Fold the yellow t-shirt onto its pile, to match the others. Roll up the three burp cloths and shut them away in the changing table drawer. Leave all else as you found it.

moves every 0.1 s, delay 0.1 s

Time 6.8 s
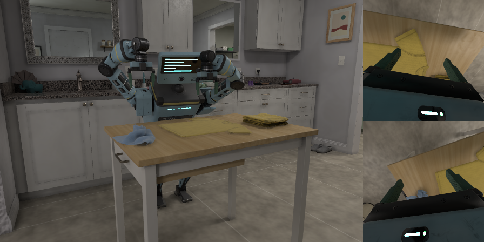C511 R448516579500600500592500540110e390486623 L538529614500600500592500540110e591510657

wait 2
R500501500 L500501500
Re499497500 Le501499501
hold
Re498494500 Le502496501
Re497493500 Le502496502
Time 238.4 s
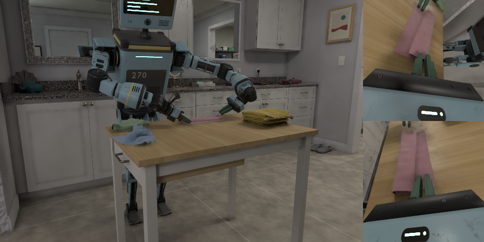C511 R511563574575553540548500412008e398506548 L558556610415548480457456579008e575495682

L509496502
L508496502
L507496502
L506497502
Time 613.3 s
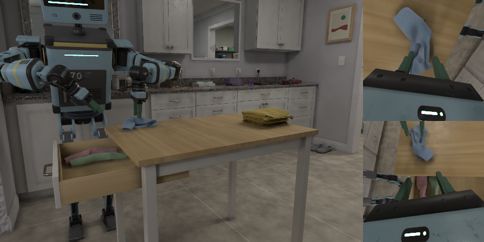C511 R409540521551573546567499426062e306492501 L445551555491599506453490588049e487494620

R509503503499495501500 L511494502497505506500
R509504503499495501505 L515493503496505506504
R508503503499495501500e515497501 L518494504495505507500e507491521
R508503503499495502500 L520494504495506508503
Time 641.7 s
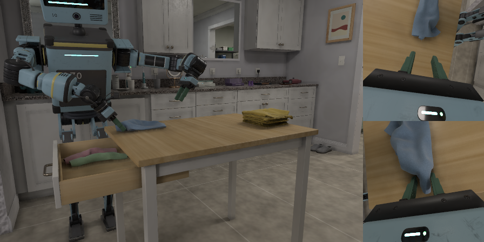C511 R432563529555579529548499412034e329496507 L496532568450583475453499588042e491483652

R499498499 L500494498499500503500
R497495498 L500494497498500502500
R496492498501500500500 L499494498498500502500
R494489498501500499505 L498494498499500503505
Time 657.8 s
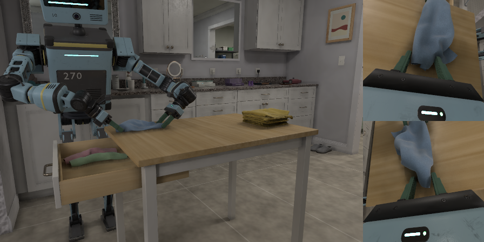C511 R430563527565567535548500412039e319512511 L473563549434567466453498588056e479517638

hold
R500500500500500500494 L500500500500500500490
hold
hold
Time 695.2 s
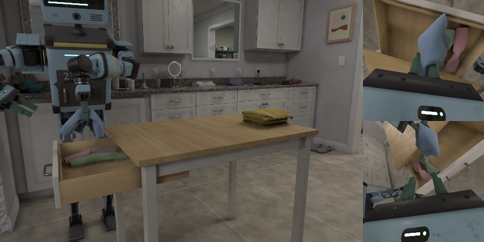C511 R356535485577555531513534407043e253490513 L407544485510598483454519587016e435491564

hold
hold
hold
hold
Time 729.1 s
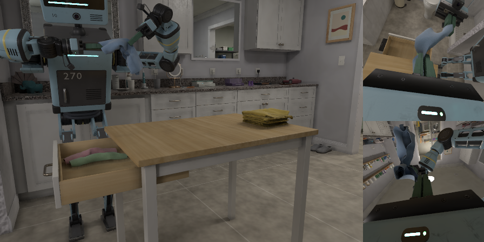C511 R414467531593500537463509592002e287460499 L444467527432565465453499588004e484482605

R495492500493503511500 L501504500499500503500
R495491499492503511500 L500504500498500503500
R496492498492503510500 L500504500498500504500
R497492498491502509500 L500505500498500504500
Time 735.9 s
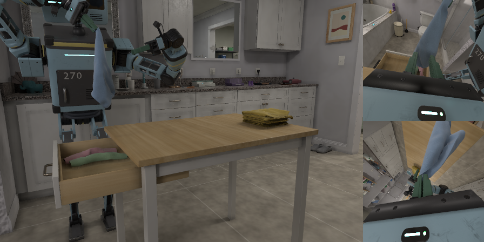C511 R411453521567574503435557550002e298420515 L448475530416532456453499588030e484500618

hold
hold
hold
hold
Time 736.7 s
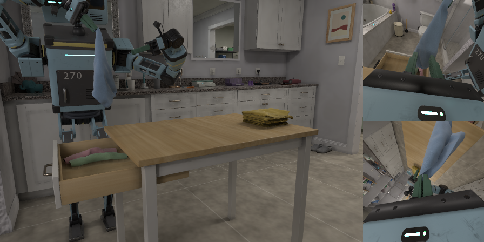C511 R411453521567574503435557550002e298420515 L448475530416532456453499588030e484500618

hold
hold
hold
hold
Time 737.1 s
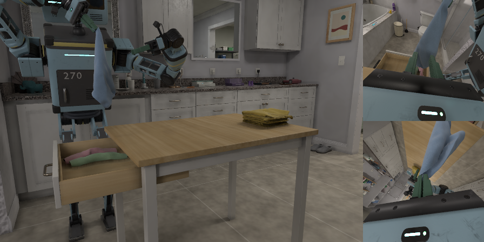C511 R411453521567574503435557550002e298420515 L448475530416532456453499588030e484500618

hold
hold
hold
hold
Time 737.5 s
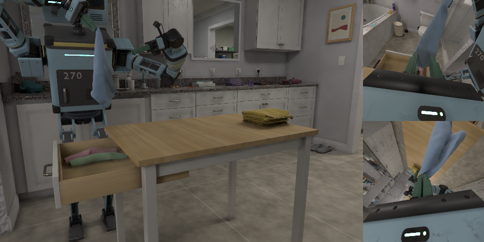C511 R411453521567574503435557550002e298420515 L448475530416532456453499588030e484500618

hold
hold
hold
hold
hold
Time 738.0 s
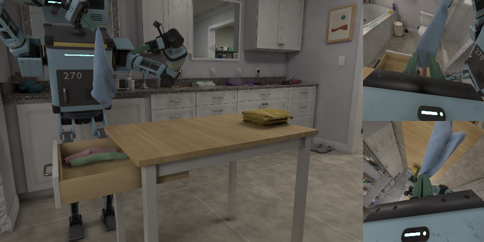C511 R411453521567574503435557550002e298420515 L448475530416532456453499588030e484500618

hold
hold
hold
hold
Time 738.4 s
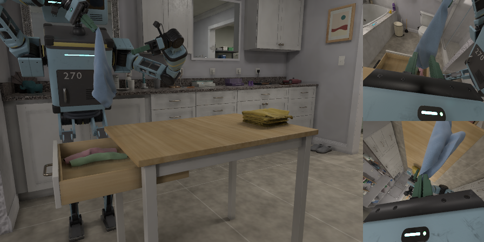C511 R411453521567574503435557550002e298420515 L448475530416532456453499588030e484500618

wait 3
R500500500496495501500e503506496 L500502501499498502500
R500500499492491502500e505512492 L500504502498497504500
R501500499491490502500e507514490 L501506502497497504500
R501500499490489501500e507512491 L501507503497497504500
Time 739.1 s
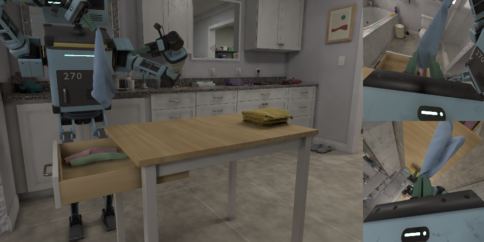C511 R411453521565576503429560537002e300424512 L448476531417527452450499587030e484504621

R501500498489489501500e506508494 L501509503497497505500
R500500497489489502500e505504498 L501510503497497505500
R501500498489488502500 L501509504496496505500
R501500498489487502500 L501509505497496505500
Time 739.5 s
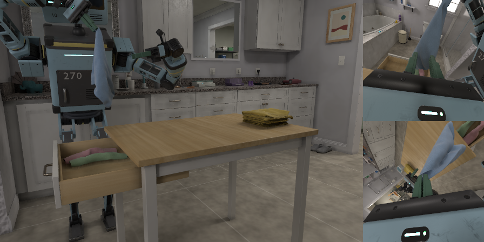C511 R412453520563577501423563514002e302426511 L448481532418519446445500584030e482510627

R500499498489488502500 L501509505497497505500
R500500497489488502500 L501511504497497505500
R501500497489488502500 L500512504497496505500
R501500497488488502500 L500511504496496505500
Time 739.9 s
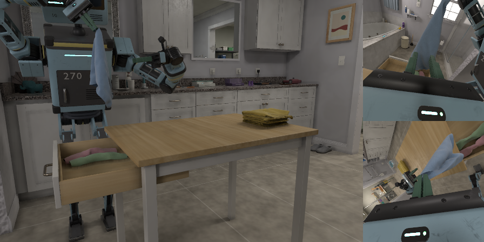C511 R412453518561579500421560489002e304427511 L448485534420510441441499581030e480515634

R501500498488488502500 L500511504496497505500
R500500498489488502500 L500511504497497505500
R500500497490488502500 L500510503497497505500
R501500497490488501500 L499510502497496505500
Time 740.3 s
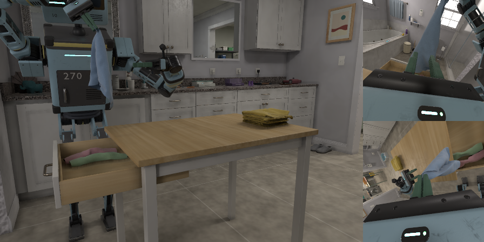C511 R412453517559581497424554464002e305427510 L448490536422501437437499578030e476521639

R501500498490488501500 L498510502496496504500
R500499499491488502500 L498511503496496504500
R501499498491488502500 L498511503495496504500
R501500498491488502500 L497511502495496504500
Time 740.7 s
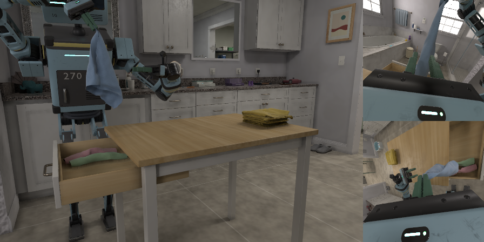C511 R412452516558581496431546444002e307428510 L448494537427492433432500574030e471528644

R501500498490487502500 L497511501495495505500
R501499498490487502500 L497511502495495505500
R501500498491487503500 L497511502496495504500
R501500498491487503500 L496512502496495504500
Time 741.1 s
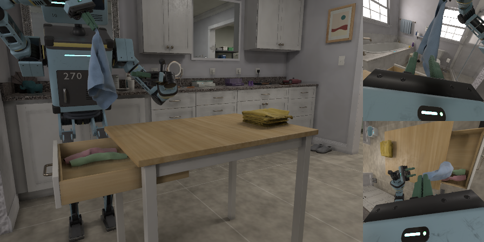C511 R413452516556583495443534425002e309429510 L446499538433482428427500568030e463535647

R501500498491487502500 L496512502495496504500
R500499498491488502500 L496511501495496504500
R500499498491488502500e502498501 L496510501495496504500
R501500498492488501500e502498501 L497510502495496504500
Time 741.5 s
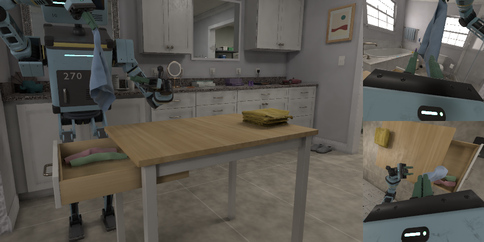C511 R413452515554584494458521412002e310429510 L445504538439473426423501563030e454541649

R501500498492489501500 L497510501496496504500
R501500498493490502500 L497509501497496504500
R501499499493491502500 L497507501497496503500
R500500499494491501500 L497507501497496503500
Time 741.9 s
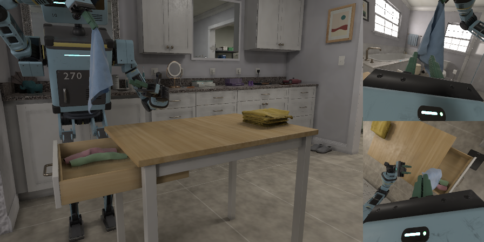C511 R414452514553585493472510404002e311429510 L443508539445465424419500558030e446546651

R500500499494492501500 L498505501497497503500
R500500498495494501500 L498504501497498502500
L499502500498499501500
R500500500499499500500
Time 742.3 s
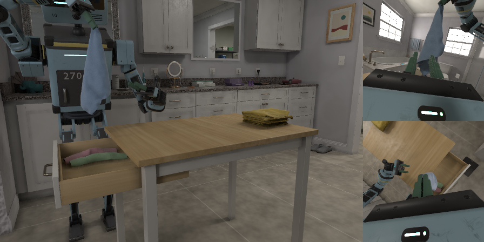C511 R414452513553585493481503402002e312429510 L443510539449461423417499555030e441548651

hold
R500500500
hold
hold
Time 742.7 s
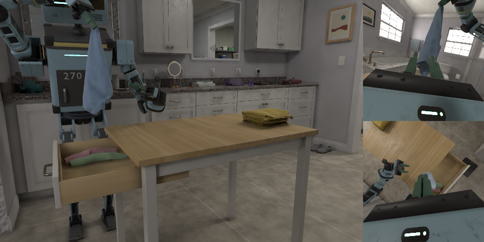C511 R414452513553584492481503402002e312429510 L443510539449461423417499556030e441548650

hold
hold
hold
hold
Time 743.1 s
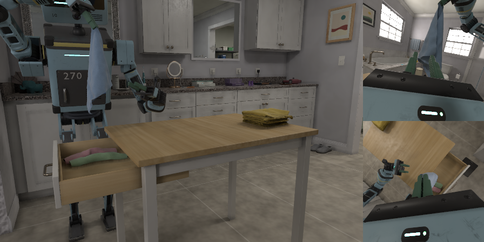C511 R414452513553585492481503402002e312429510 L443510539449461423417499556030e441548650

hold
hold
hold
hold
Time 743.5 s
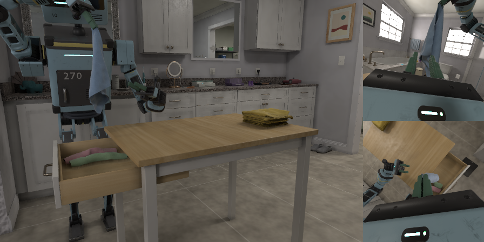C511 R414452513553585492481503402002e312429510 L443510539449461423417499556030e441548650

hold
hold
hold
hold
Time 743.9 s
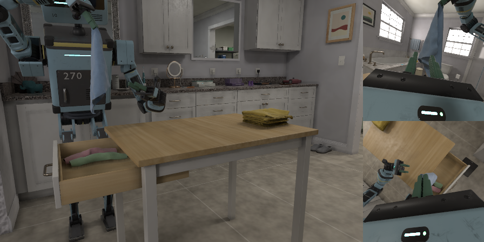C511 R414452513553585492481503402002e312429510 L443510539449461423417499556030e441548650

hold
hold
hold
hold
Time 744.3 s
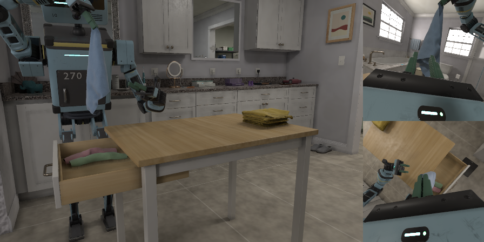C511 R414452513553585492481503402002e312429510 L443510539449461423417499556030e441548650

hold
hold
hold
hold
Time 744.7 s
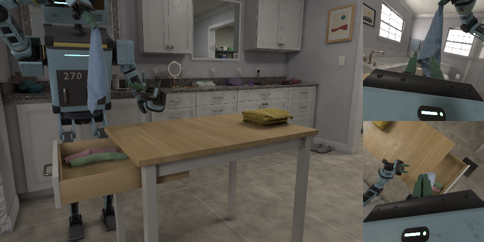C511 R414452513553585492481503402002e312429510 L443510539449461423417499556030e441548650

hold
hold
hold
hold
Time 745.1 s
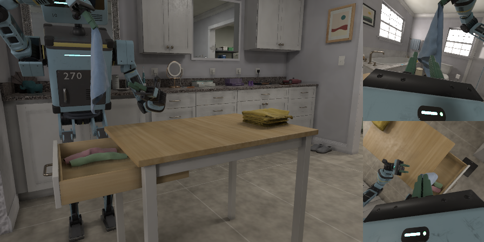C511 R414452513553585492481503402002e312429510 L443510539449461423417499556030e441548650

hold
hold
hold
hold
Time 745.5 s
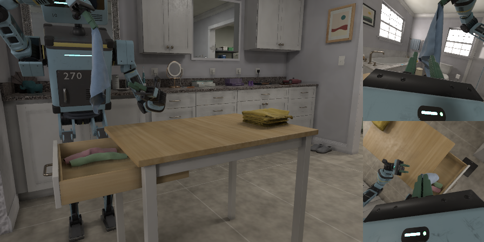C511 R414452513553585492481503402002e312429510 L443510539449461423417499556030e441548650

hold
hold
hold
hold
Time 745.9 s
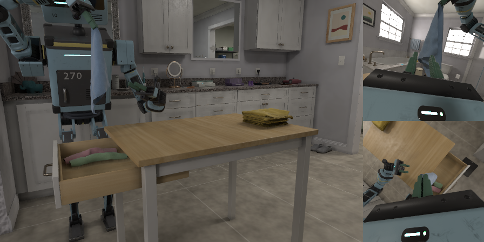C511 R414452513553585492481503402002e312429510 L443510539449461423417499556030e441548650

hold
hold
hold
hold
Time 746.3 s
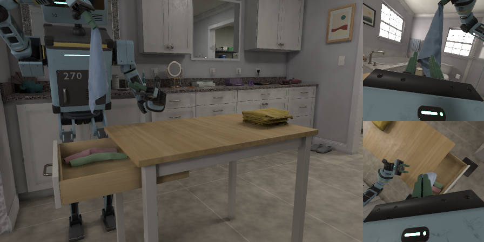C511 R414452513553585492481503402002e312429510 L443510539449461423417499556030e441548650

hold
hold
hold
hold
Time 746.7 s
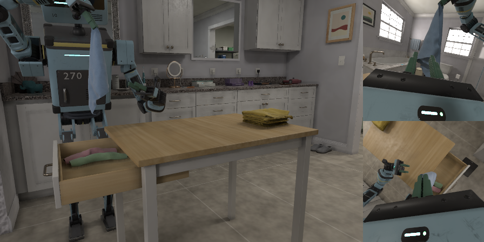C511 R414452513553585492481503402002e312429510 L443510539449461423417499556030e441548650

hold
hold
hold
hold
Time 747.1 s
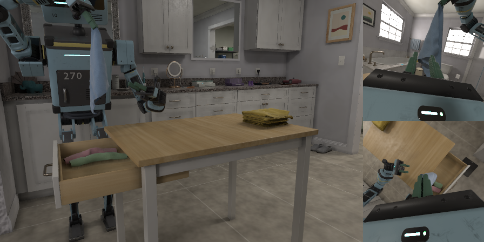C511 R414452513553585492481503402002e312429510 L443510539449461423417499556030e441548650

hold
hold
hold
hold
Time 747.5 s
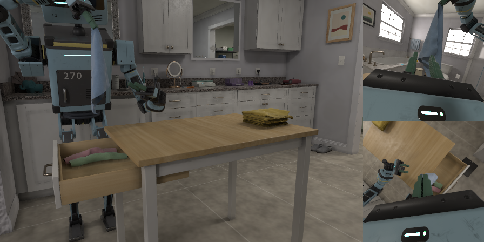C511 R414452513553585492481503402002e312429510 L443510539449461423417499556030e441548650

hold
hold
hold
hold
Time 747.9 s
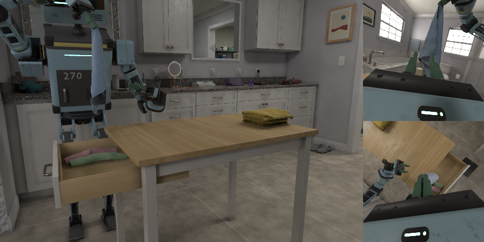C511 R414452513553585492481503402002e312429510 L443510539449461423417499556030e441548650

hold
hold
hold
hold
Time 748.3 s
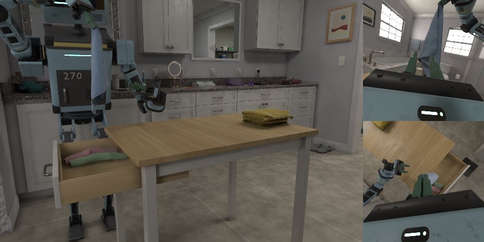C511 R414452513553585492481503402002e312429510 L443510539449461423417499556030e441548650

hold
hold
hold
hold
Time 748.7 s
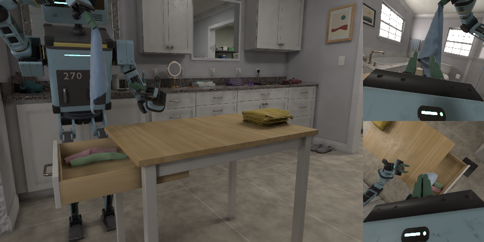C511 R414452513553585492481503402002e312429510 L443510539449461423417499556030e441548650

hold
hold
hold
hold
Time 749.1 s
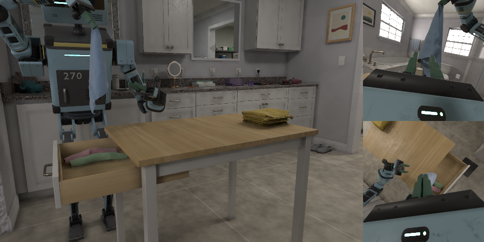C511 R414452513553585492481503402002e312429510 L443510539449461423417499556030e441548650

hold
hold
R500500500500501500500
R500500500500503500500
R499500500500504500500
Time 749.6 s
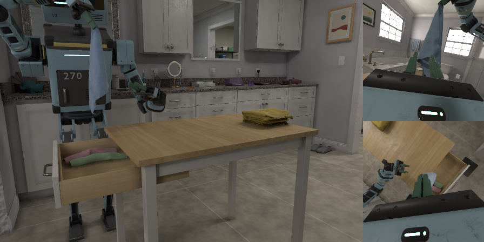C511 R414452513553584491479503402002e312429510 L443510539449461423417499556030e441548650

R499500500500504500500
R499500500500504500500
R499500500500505500500
R499500500500505500500
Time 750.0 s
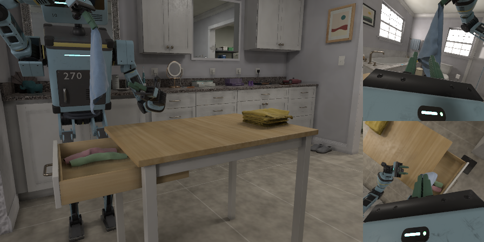C511 R413452513552584488472503404002e311428511 L443510539449461423417499556030e441548650

R499500500500506500500
R499500500500508500500
R499500500500509500500
R498499500500510500500
